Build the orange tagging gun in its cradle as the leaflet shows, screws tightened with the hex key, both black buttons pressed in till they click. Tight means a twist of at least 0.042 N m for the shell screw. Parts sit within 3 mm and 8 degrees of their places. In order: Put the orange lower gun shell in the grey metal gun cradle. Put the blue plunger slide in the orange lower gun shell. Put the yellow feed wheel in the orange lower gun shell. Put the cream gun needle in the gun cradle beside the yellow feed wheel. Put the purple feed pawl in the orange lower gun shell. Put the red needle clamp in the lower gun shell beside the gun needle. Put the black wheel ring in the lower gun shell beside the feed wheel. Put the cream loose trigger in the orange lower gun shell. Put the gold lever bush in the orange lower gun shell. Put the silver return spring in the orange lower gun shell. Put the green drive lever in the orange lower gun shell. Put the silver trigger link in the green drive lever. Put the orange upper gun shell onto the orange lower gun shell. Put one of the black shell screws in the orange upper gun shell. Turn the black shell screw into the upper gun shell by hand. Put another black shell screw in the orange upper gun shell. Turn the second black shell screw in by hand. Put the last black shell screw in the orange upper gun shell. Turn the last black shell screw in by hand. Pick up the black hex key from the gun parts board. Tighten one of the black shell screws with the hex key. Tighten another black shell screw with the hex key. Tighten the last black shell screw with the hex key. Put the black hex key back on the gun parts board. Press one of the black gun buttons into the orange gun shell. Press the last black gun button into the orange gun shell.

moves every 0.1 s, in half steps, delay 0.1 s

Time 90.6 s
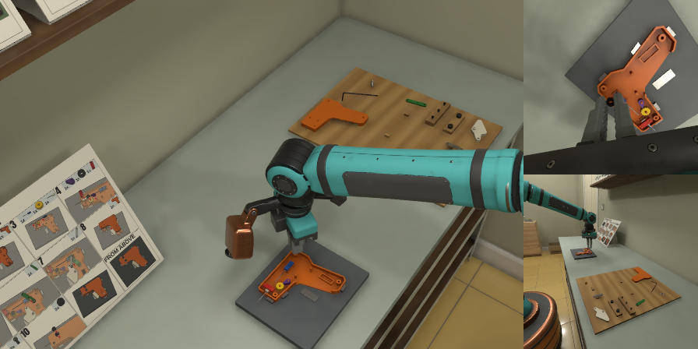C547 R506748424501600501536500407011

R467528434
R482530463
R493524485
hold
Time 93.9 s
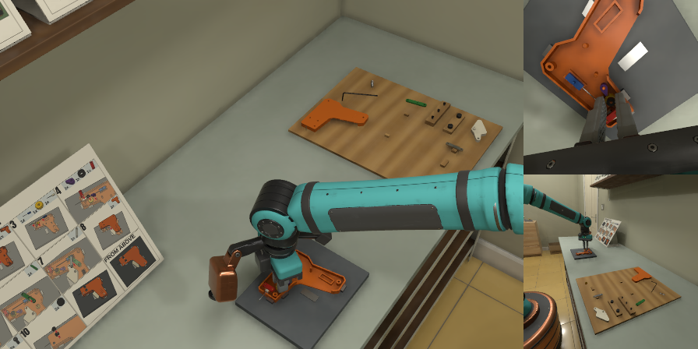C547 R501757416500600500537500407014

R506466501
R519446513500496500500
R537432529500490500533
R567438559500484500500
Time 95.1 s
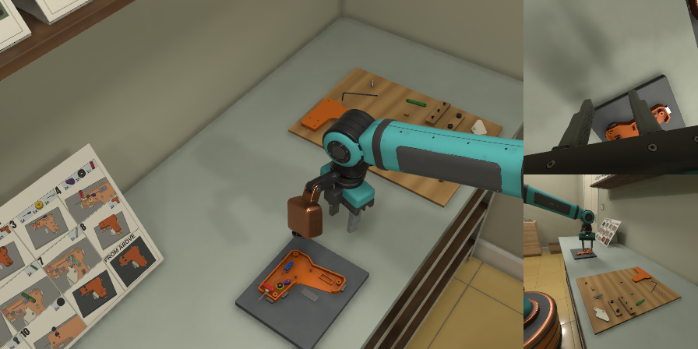C547 R540744450499600499561500421047

R624498610502476499500
R624498610502476499500
R626500612503478497500
R626500612503478497500
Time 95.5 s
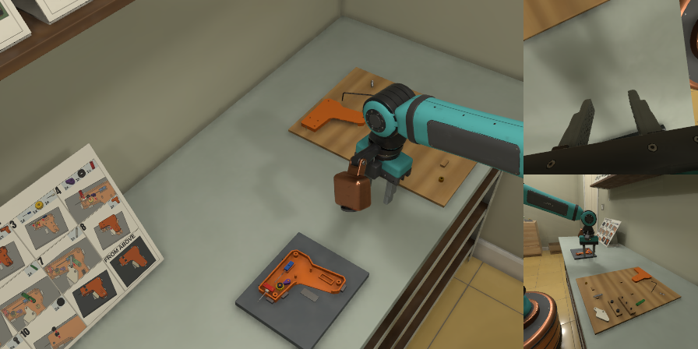C547 R560744468499600499572500430047

R624500610503478497500
R624500610502476499500
R624500610502476499500
R624498610502476499500
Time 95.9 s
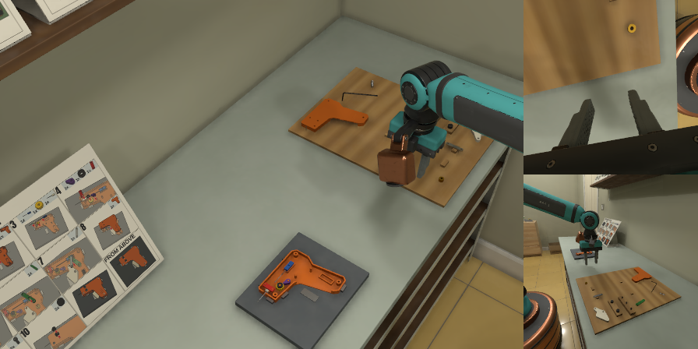C547 R580744486499600499580501441047

R624500610502476496500
R624498610502476496500
R624500610502476496500
R624500610502476499500
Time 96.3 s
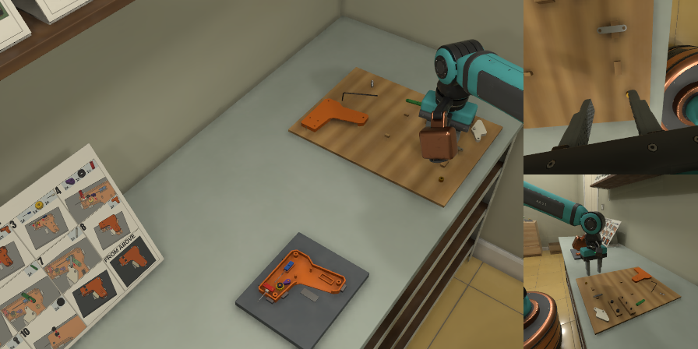C547 R603744506499600499589500454047

R624500610502478499500
R622504607502478499500
R615514602503478497500
R596532584502480496500
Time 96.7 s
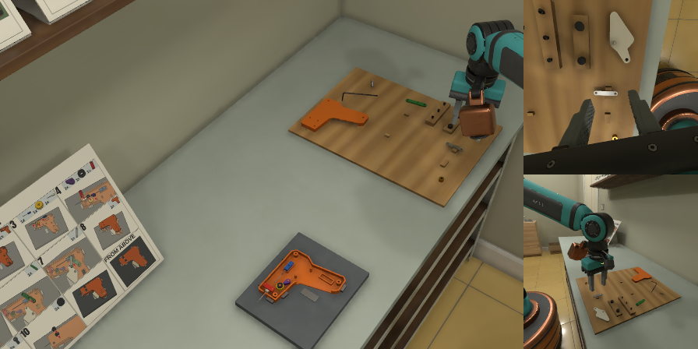C547 R620745522499600499593501464047

R572548562500484497500
R542552538500488497500
R520548518
R507530505502496499500
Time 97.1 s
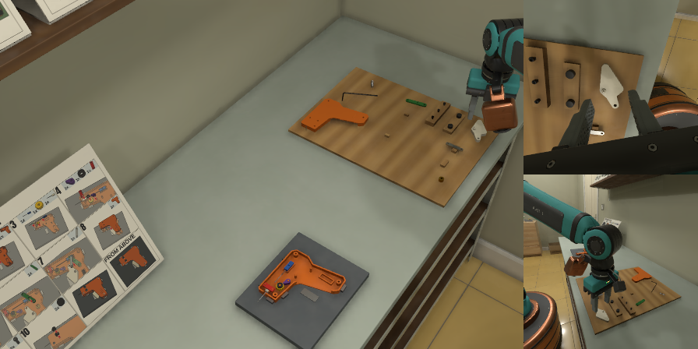C547 R630753530500600499596500472047

hold
hold
R499500498
hold
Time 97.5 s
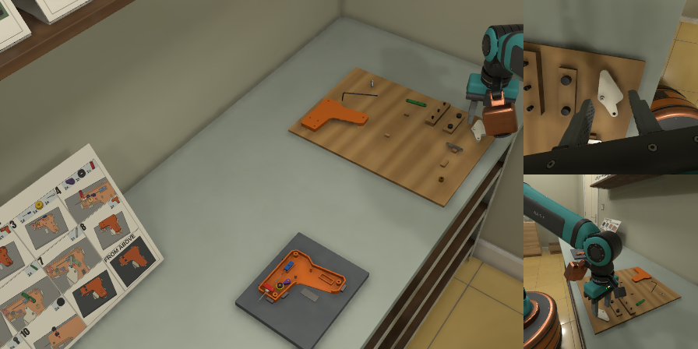C547 R630755530500600500596500473047

hold
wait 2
R496496495
hold
hold
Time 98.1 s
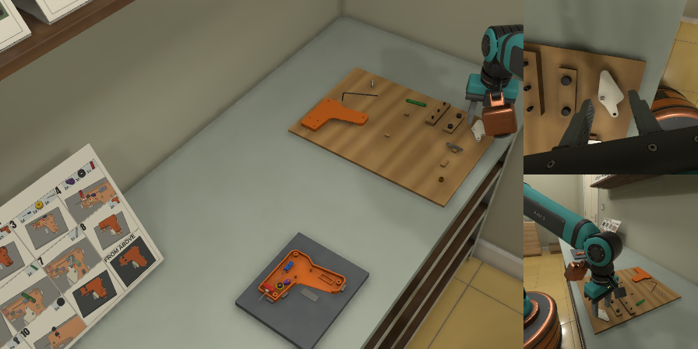C547 R630755530500600500596500473047

hold
hold
R500508497
R499518496
R499526496
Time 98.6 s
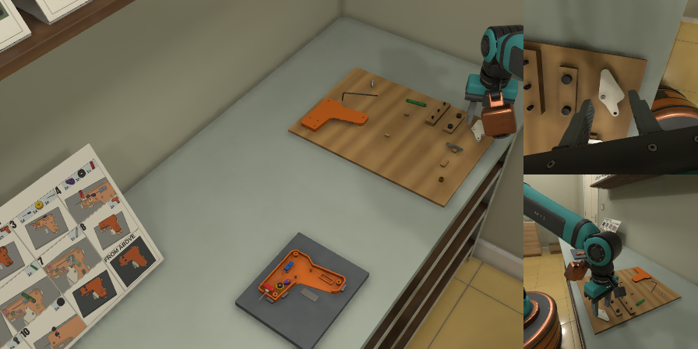C547 R629756530500600500596500473047

R500524497
R500518497
R500512497
R500508497
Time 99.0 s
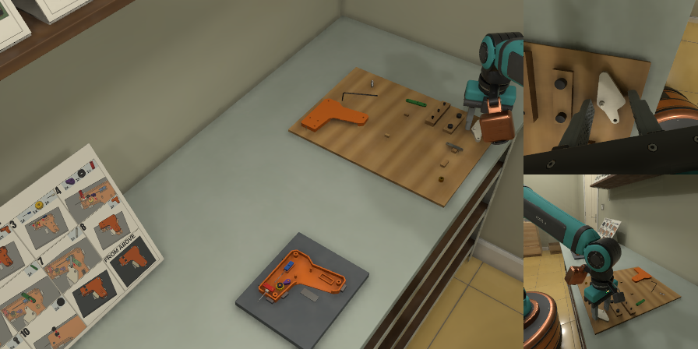C547 R629760530500600500596500473047

hold
hold
R499498498
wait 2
R500498497500498500489
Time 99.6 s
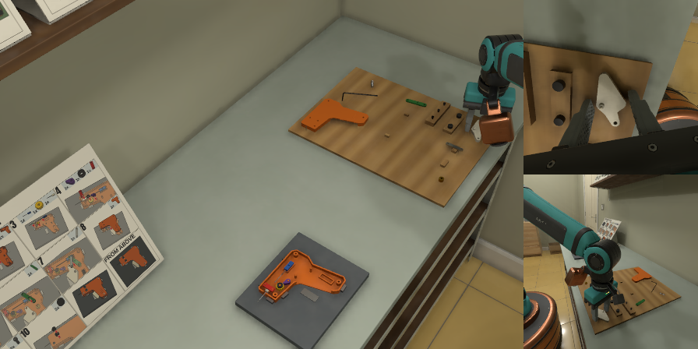C547 R629761530500600500596500473047

hold
hold
hold
R499494498
R499490498
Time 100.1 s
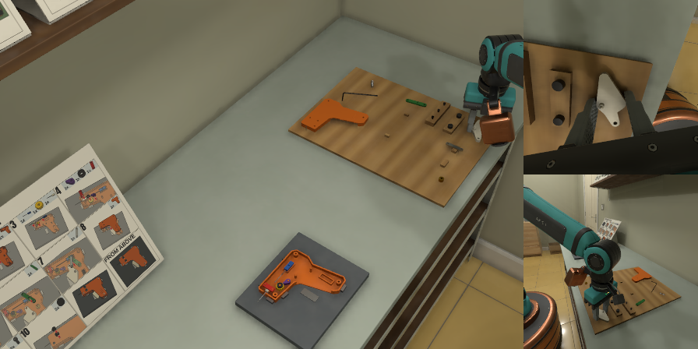C547 R630761530500600499596500473038

R499482498
R499474498
R500468497
R500468497
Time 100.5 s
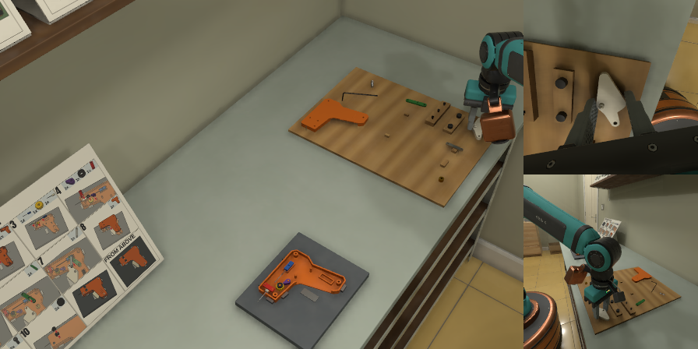C547 R629758530500600500596500473038

R500474497
hold
hold
hold
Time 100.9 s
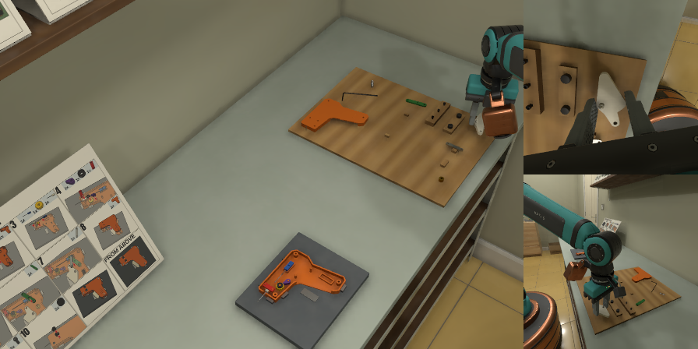C547 R629755530500600499596500473038

hold
R492476491500508500500
R482458481500518500500
R452448451503532500500
R424456420502544499500
R398472395500552500500
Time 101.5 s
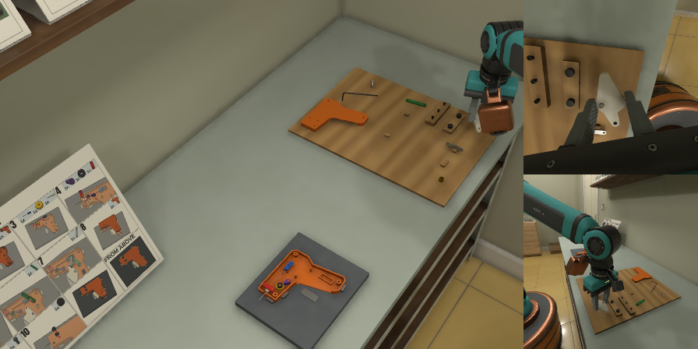C547 R623749524500600500591500460038

R386486384500554500500
R384496381500556503500
R382498379501556502500
R383498376500556503500
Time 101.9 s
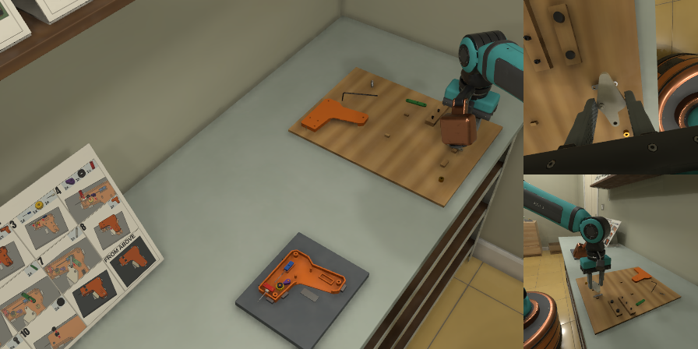C547 R607747508501600500577500436038

R381498378498556501500
R381498378498556501500
R382498379498556501500
R382498379500556503500
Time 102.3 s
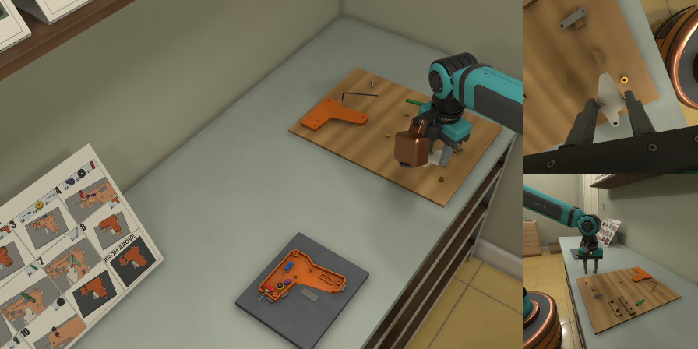C547 R588747488501600500552500415038

R382498379500556503500
R382498379500556503500
R382498379500556503500
R382498379500556503500
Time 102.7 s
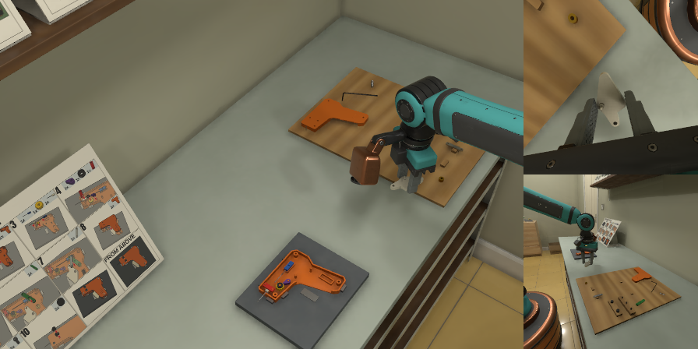C547 R568747469501600501522500403038

R382498379500556503500
R382498379497556503500
R382500379497556503500
R382498379497556503500
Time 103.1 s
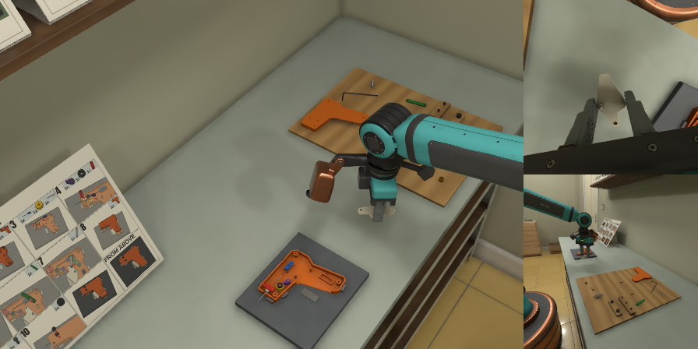C547 R549747449501600501490501400038

R382500379498556501500
R384500381500554503500
R389502384500552503500
R402510397500548503500
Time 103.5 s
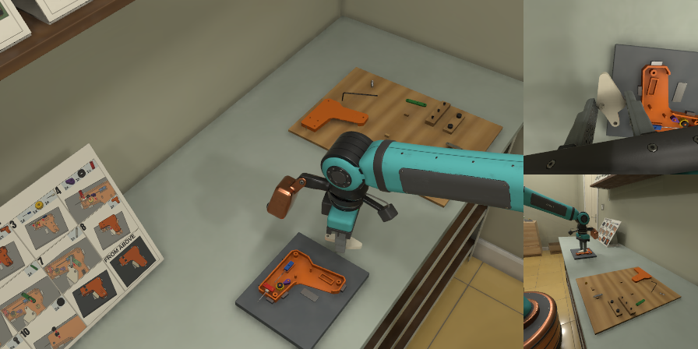C547 R529747430501600501459501409038

R417520415498540501500
R446530444498530501500
R469534469498518501500
R490526488498510501500
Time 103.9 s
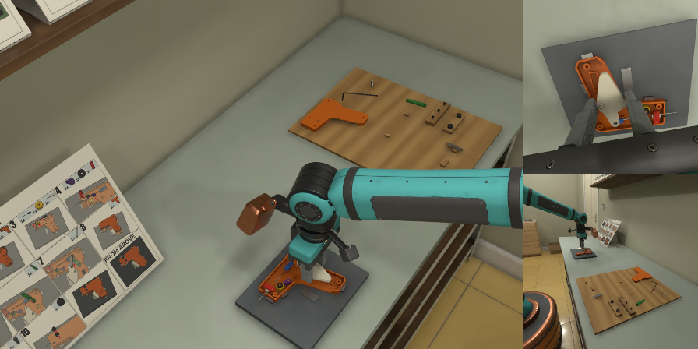C547 R516751417500600501440501420038

hold
hold
R502498499
hold
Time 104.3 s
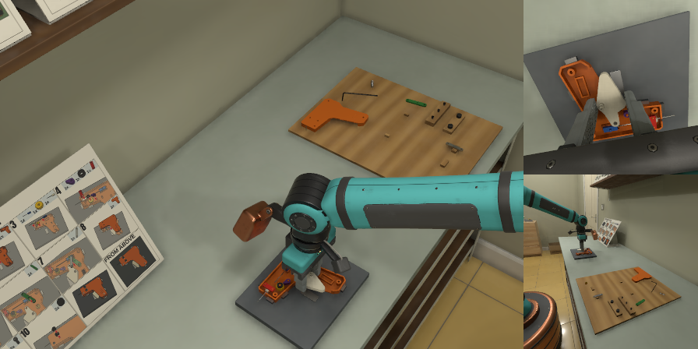C547 R515754416500600500438500422038

hold
hold
hold
R504498502
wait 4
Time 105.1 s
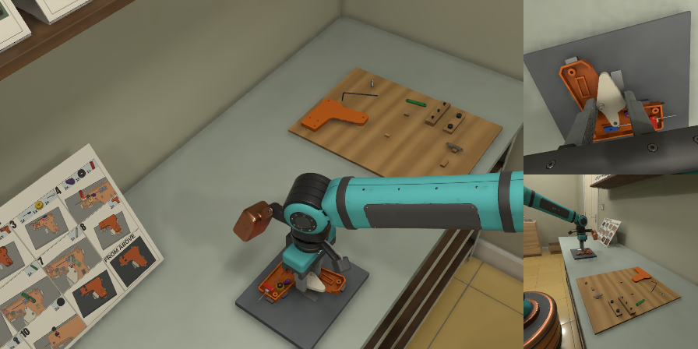C547 R516754416500600500438500422038

R504500499
R504504499499500498500
R503506500
R502508499
R502506499
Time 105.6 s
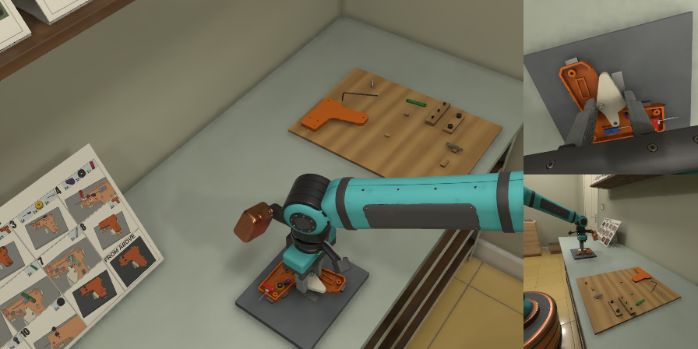C547 R516755416501600499438500422038

R502506499
R503506500
R503508500
R503508500
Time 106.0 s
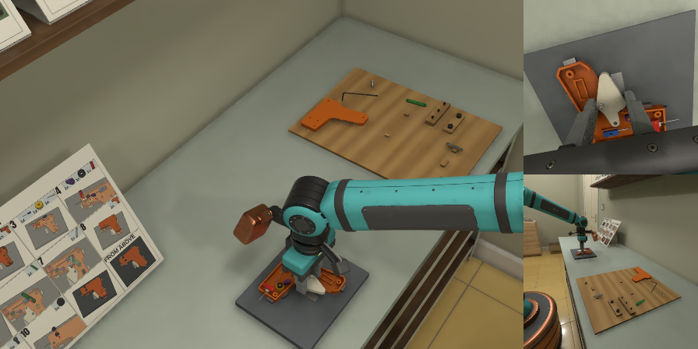C547 R516756416501600499438500422038

R502508499
hold
R502502499
hold
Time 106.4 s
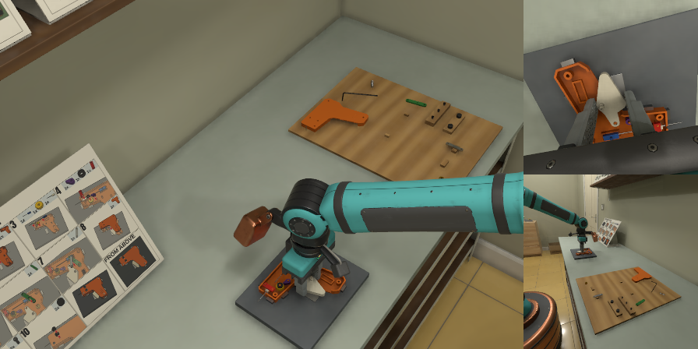C547 R516758416501600499438500422038

hold
R503498500500500500503
hold
R503494500
R502490499
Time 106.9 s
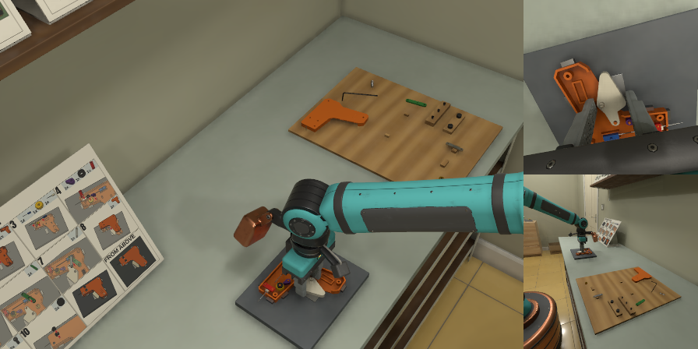C547 R516758416501600499438500422041

R502482499
R502474499
R509458505
R520436515
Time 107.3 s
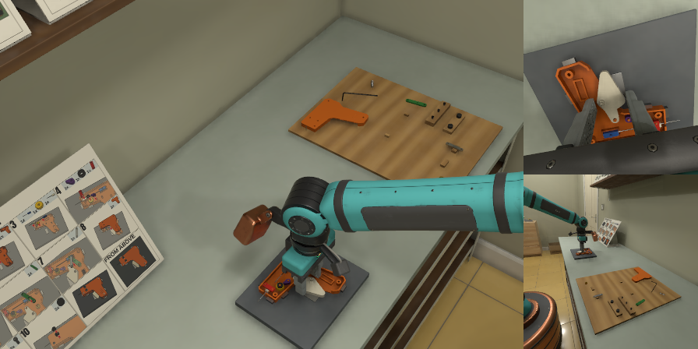C547 R516755416501600499438500422041

R543430537501500502480
R573440564
R600464586
R614482598
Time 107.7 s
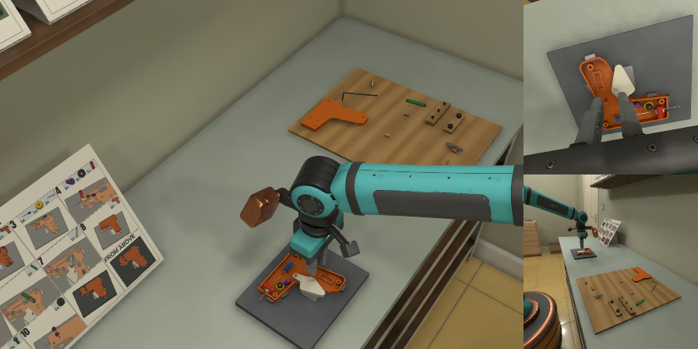C547 R523746423500600500438500421021

R617492601
R618496602
R619498604
R619500604
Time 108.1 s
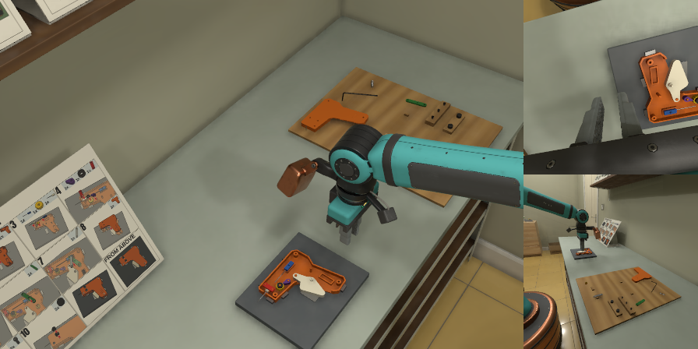C547 R544744442500600499438499422021

R619498604
R619498604
R619498604
R619500604502498499500
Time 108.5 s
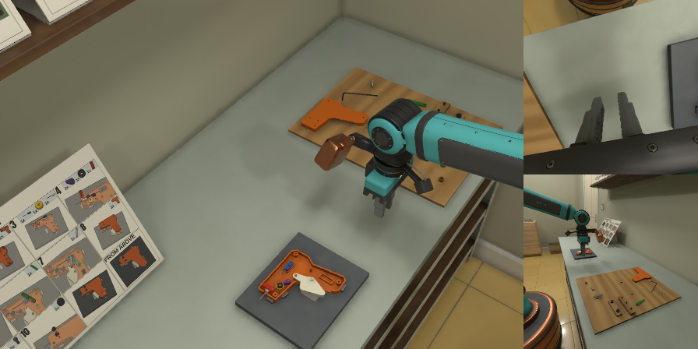C547 R561744457500600499438499422021

R617500604
R618500605
R615502602
R613510599
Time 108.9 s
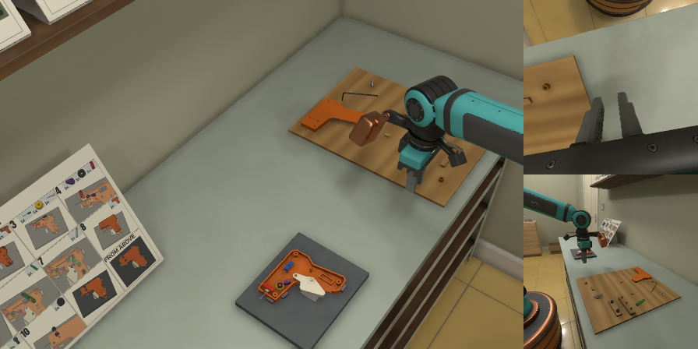C547 R580744474499600499439499421021

R598524585
R578542566
R551550543
R526552522
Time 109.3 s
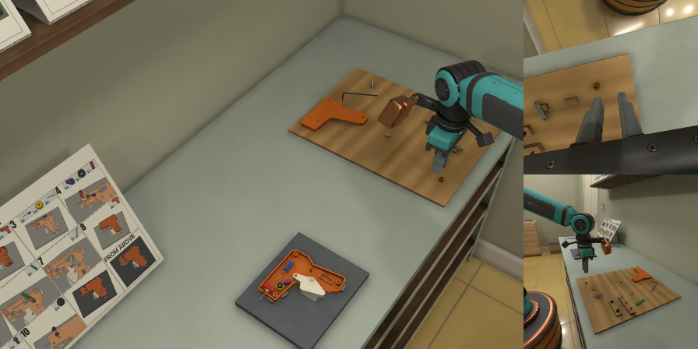C547 R596749487499600499439499421021

R510538510
R503522500
hold
hold
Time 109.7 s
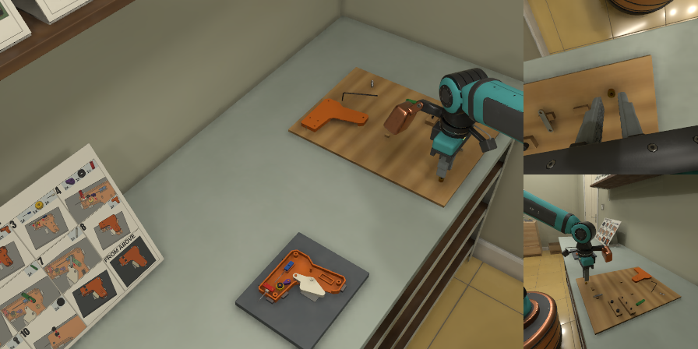C547 R598755489500600499439500421021

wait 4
R497498497
hold
hold
hold
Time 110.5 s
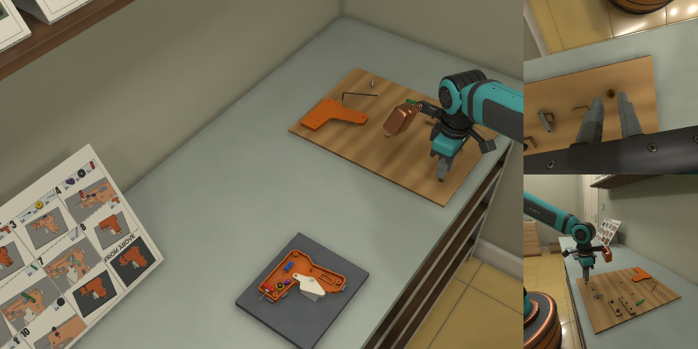C547 R598755489500600500439500421021

hold
R502508499
R502518499
R502526499
R500526497
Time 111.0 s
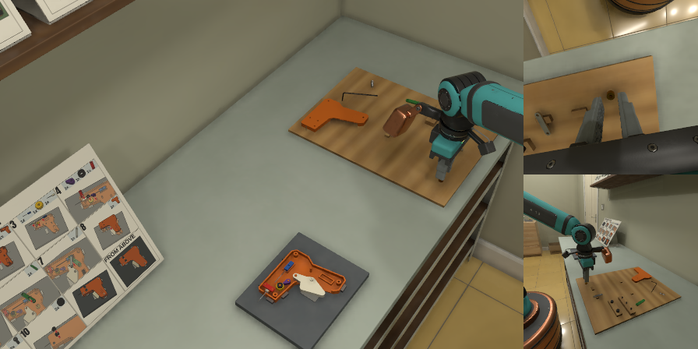C547 R598758489500600499439500421021

R500520497
R500514497
hold
R500504500
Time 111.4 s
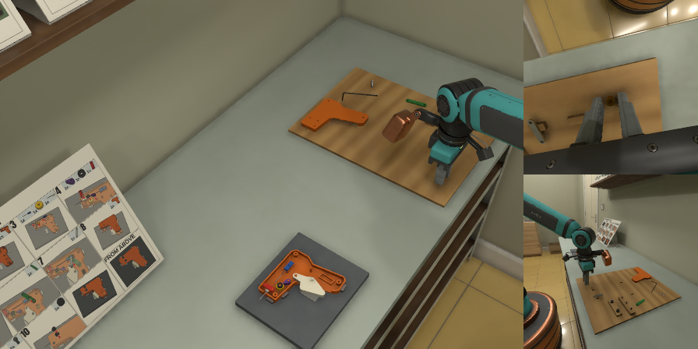C547 R598761489500600499439500421021

hold
hold
hold
hold
R500498497500500500489
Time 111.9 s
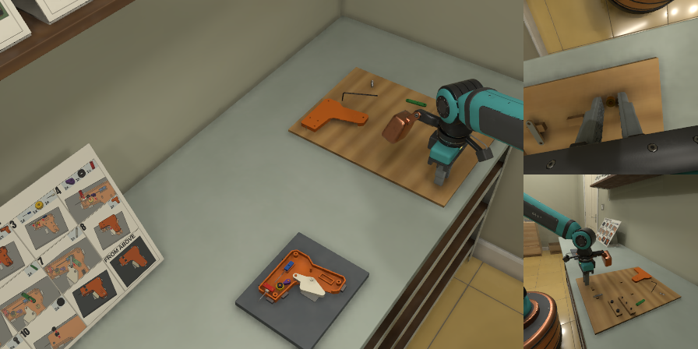C547 R598761489500600500439500421021

hold
hold
hold
R502494499
R502490499
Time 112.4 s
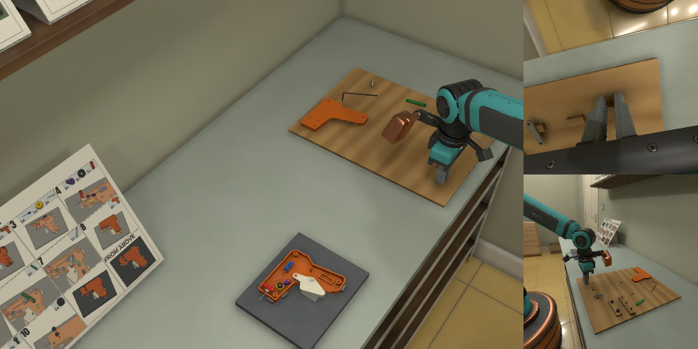C547 R598761489500600499439500421012

R502482499
R500476497
R499470498
R499470498
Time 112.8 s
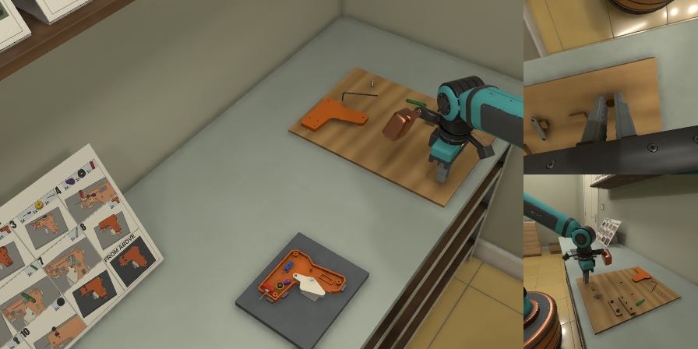C547 R598758489500600499439500421012

R500476500
R502486499
hold
hold
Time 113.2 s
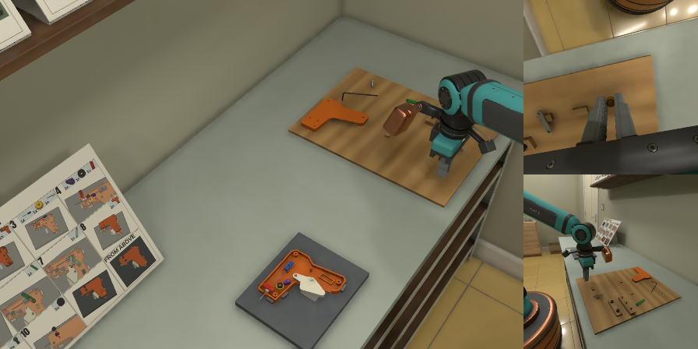C547 R598755489500600499439500421012

hold
R495476494500490500500
R483458486500480500500
R453448461501462502500
R420454434501450502500
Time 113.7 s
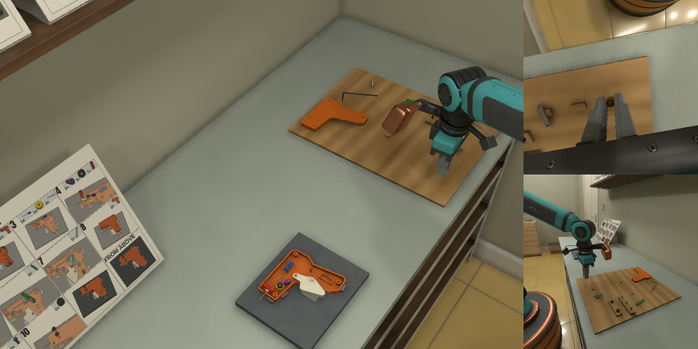C547 R595750487500600500446500416012

R392472410500438500500
R379486400500434500500
R373494397500434500500
R375498396498434501500
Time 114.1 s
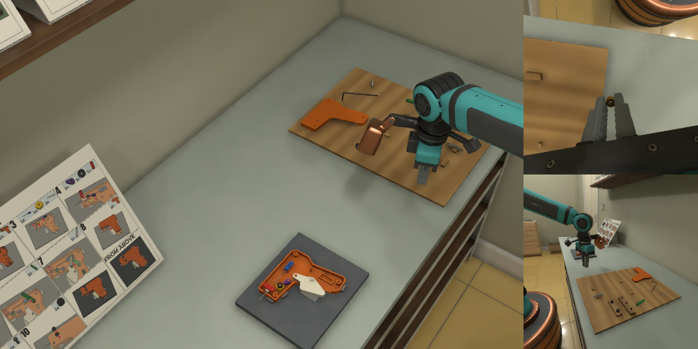C547 R577747472501600500479501402012

R374498394498434501500
R374500394498432501500
R372498395498432501500
R372498395498432501500
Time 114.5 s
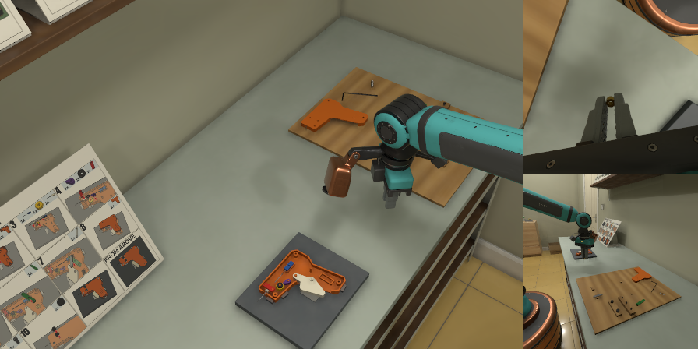C547 R556747456501600501518501402012

R372498395498432501500
R372500395498434501500
R376500397498434501500
R381504403498438501500
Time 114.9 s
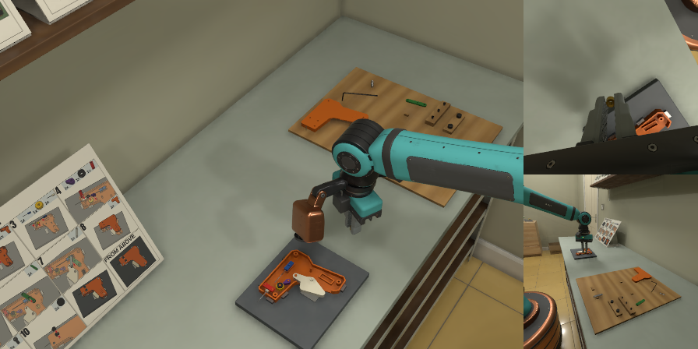C547 R535747439501600501553500415012

R395510413498444501500
R412518428498452501500
R441526450498466501500
R467532473497478503500
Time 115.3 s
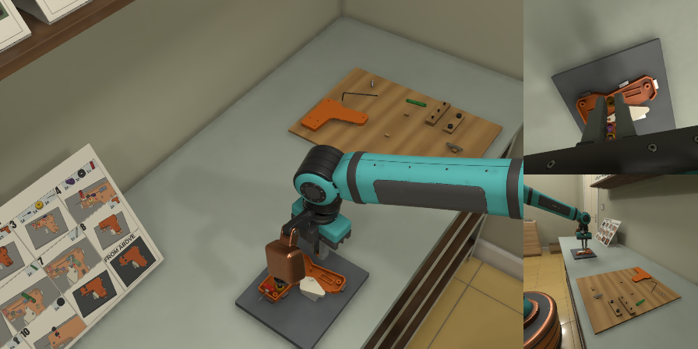C547 R519749426501600501575500434012

R488524489
R499514496498496501500
hold
hold
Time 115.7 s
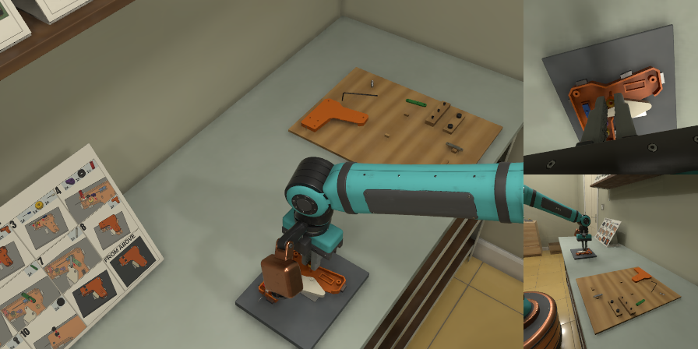C547 R517753425500600501578500438012

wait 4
R503496500
hold
hold
R503502500
R503506500
R503508500
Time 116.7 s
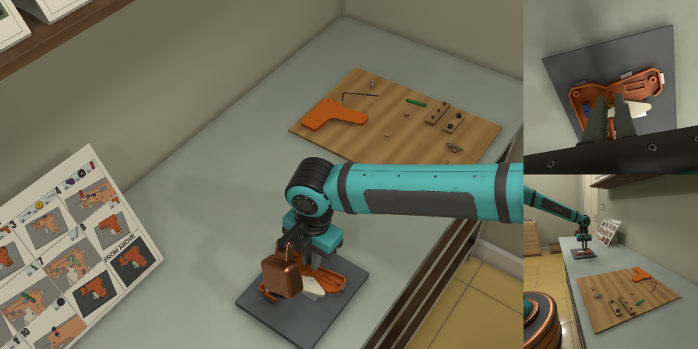C547 R518753425500600501578500438012

R503506500
R503506500
R503506500
R503510500
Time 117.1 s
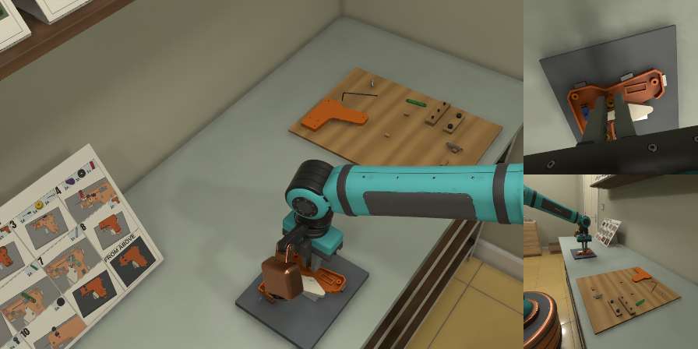C547 R518755425500600501578500438011

R502512499
R502516499
R502516499
R503510500
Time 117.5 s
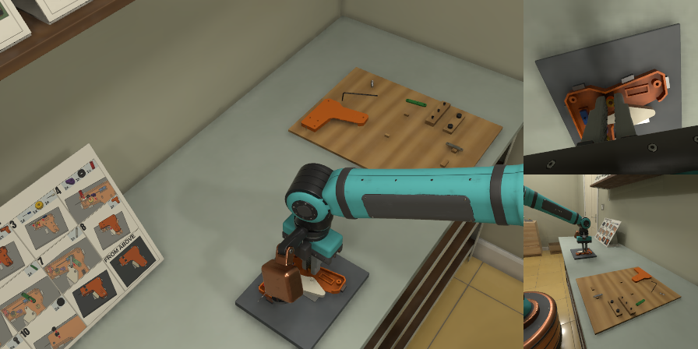C547 R517758425500600501578500438011

hold
R503500500
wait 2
R503498500500500500503
hold
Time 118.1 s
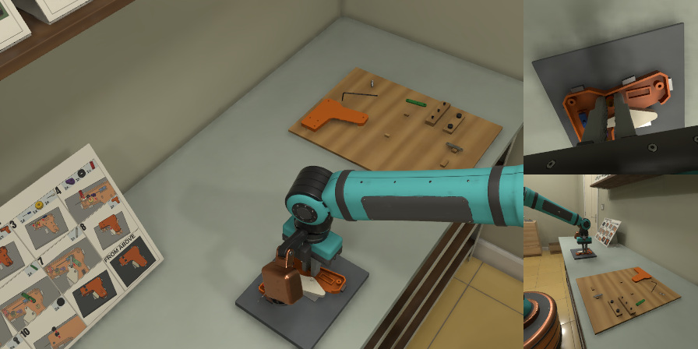C547 R518758425500600501578500438014

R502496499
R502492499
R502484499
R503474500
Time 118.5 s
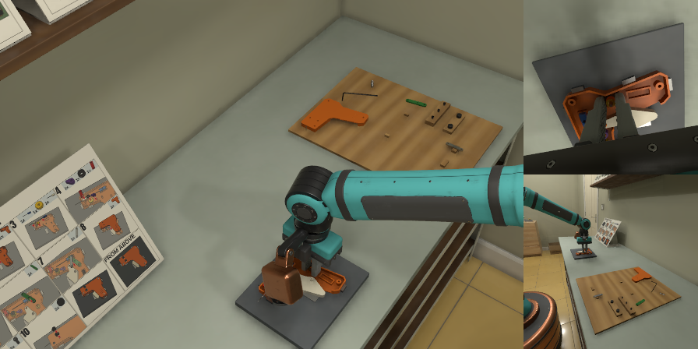C547 R517758425500600500578500438014

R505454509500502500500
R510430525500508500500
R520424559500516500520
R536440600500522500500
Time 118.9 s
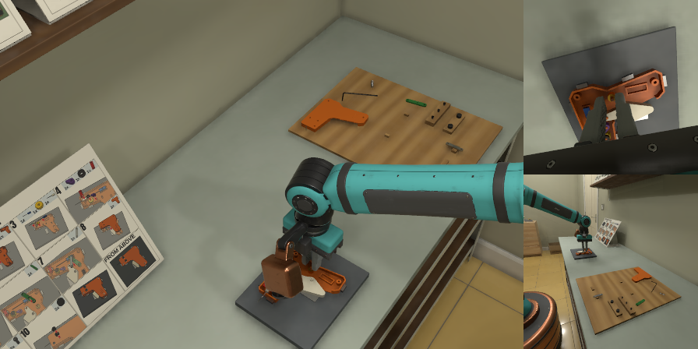C547 R518750427500600500577500436015

R547464635500526500500
R552484654500526500500
R554494660500526500500
R554498660502526499500
